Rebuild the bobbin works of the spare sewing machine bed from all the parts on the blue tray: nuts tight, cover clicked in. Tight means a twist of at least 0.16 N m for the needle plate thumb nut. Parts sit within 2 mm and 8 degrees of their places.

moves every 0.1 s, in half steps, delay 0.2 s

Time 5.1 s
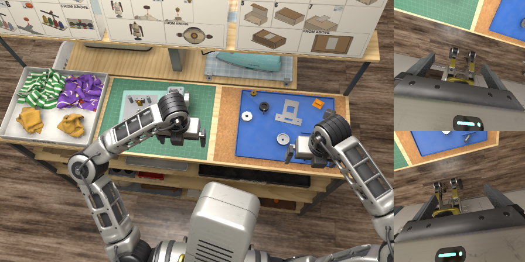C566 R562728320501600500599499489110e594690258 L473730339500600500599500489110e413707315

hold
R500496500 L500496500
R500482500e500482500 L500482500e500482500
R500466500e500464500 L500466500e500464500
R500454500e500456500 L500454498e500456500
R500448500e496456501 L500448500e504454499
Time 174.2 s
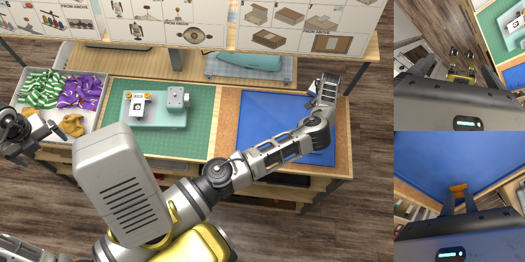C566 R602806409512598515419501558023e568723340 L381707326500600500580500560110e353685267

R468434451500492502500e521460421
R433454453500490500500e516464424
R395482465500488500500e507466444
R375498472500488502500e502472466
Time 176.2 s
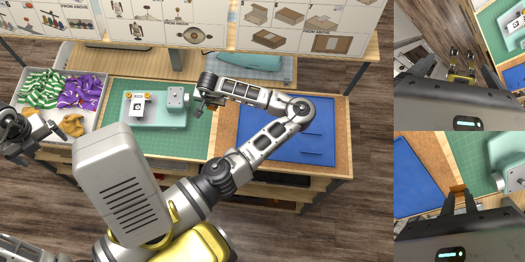C566 R488775395505598518403500524023e551728364 L381707326500600500580500560110e353684267

R372494510502490500500
R370498512502490500500
R372502510500488500500
R376508509500488500500
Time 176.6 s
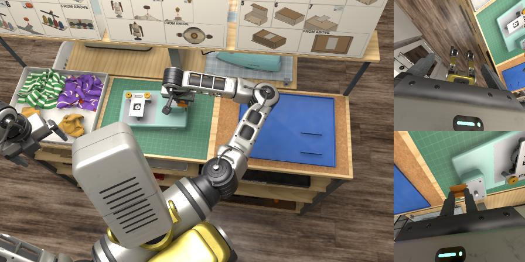C566 R460772398503598518401500516023e525735379 L381707326500600500580500560110e353684267

R383514509501490502500
R389520510501490502500
R401528509501490502500
R428536508
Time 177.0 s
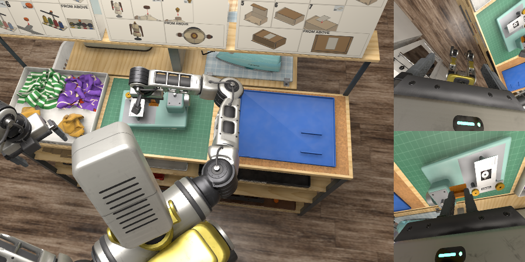C566 R431775401502598518400500508023e500737384 L381707326500600500580500560110e353684267

R460538505501496502500
R485526503
hold
R500502500500500500500
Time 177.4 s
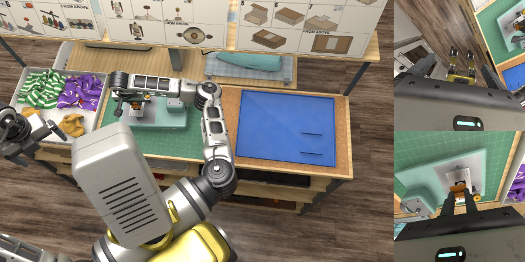C566 R420781401501598519400500504023e491739383 L381707326500600500580500560110e353684267

hold
hold
hold
hold
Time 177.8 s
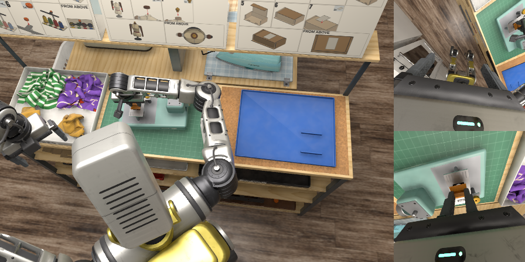C566 R420782402500598519400500504023e491739382 L381707326500600500580500560110e353684267

hold
R500502502
R500506502
R500508502
R500510502
R500510502
R500510502
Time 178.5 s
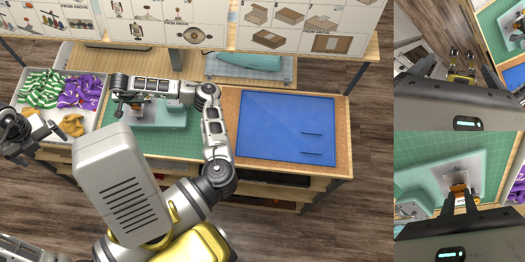C566 R420784402500598519400500504023e491740382 L381707326500600500580500560110e353684267

R500508502
R500508500
R500510500
R500510500
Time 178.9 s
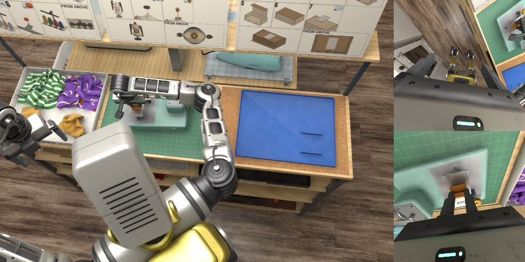C566 R420786402501598519400500504023e491741382 L381707326500600500580500560110e353684267

R500508500
hold
hold
R500504500
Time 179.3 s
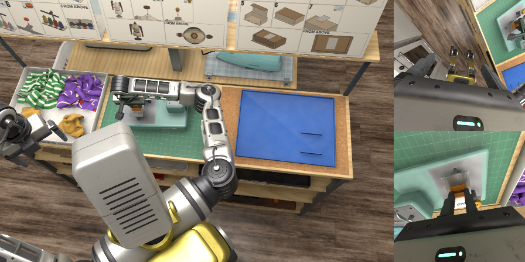C566 R420786402500598520400500504023e491741382 L381707326500600500580500560110e353684267

R500502500
R500500500
R500498500
hold
hold
R500498500498500500515
R500498500498500500507
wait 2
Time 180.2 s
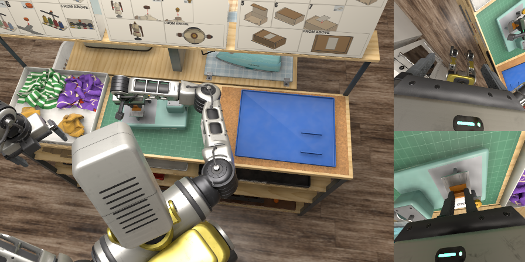C566 R420786402501598519400500504030e491741382 L381707326500600500580500560110e353684267

R500490498
R500472500
R497452487500500500511
R493436459
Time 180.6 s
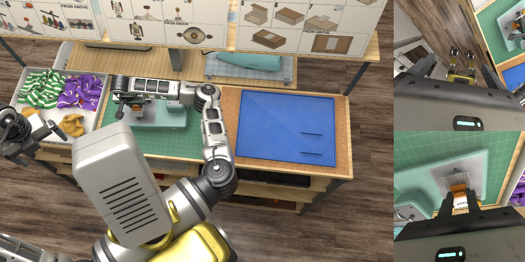C566 R420785402501598519400500504030e490740382 L381707326500600500580500560110e353684267

R491430436500500500513e488452505
R489428427e490430506
R491436434500502498507e489428504
R494450447e488440499 Le500502500
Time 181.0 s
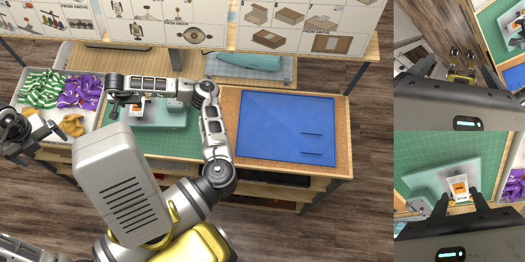C566 R418771392500598519400499504053e488730383 L381707326500600500580500560110e353684267

R496468466e490462498
R497486485e494486499
Re498496500
hold
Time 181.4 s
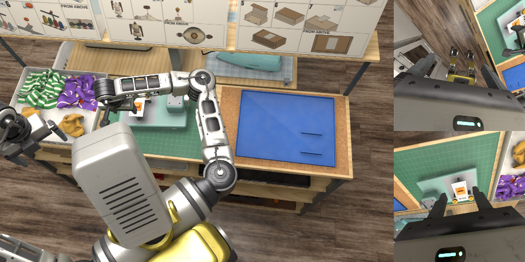C566 R417761383501598520400500505060e486721383 L381707326500600500580500560110e353684267

hold
hold
hold
hold
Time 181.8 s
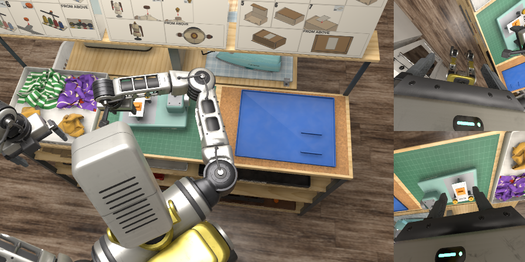C566 R417761382501598519400500505060e486721383 L381707326500600500580500560110e353684267

hold
hold
hold
hold
